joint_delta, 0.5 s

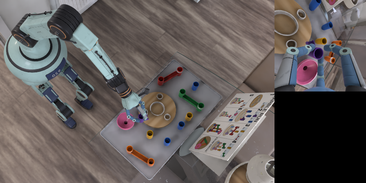R joints -9 32 112 38 -21 35, 606 46 885, 70 -10 -70, 22 -91 35, 30, tips 0 -24 146, 17 10 145, -21 13 147. Torso joints 252. Camera 863 -337 2277, -24 31 -92, 79 61 1

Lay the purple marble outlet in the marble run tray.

R560571435586480469485t500503499i500501500m503494498
